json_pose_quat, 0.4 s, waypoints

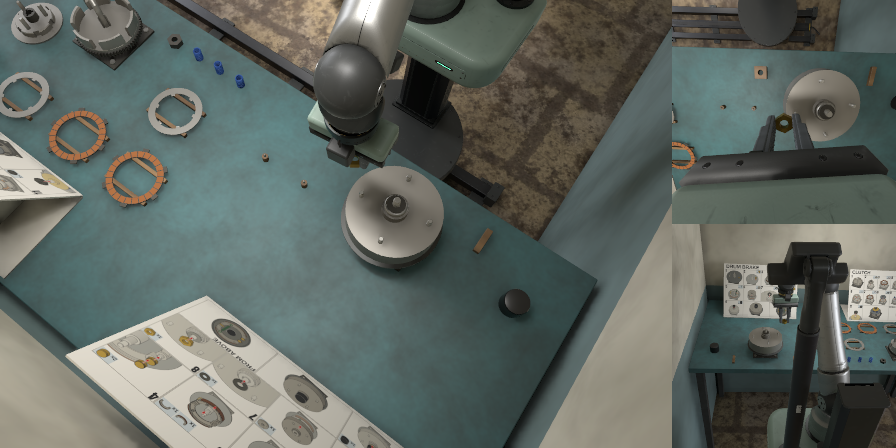R 511 139 186, -14 -2 -99, -11 99 0, 23. Camera 811 318 863, -27 -19 -94, -58 81 0
{"arm": {"position": [0.511, 0.139, 0.186], "rotation": [0.068, 0.054, -0.996, 0.005], "gripper": 0.023}}

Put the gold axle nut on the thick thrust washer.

{"arm": {"position": [0.505, 0.153, 0.187], "rotation": [0.064, 0.342, -0.937, 0.025], "gripper": 0.000}}
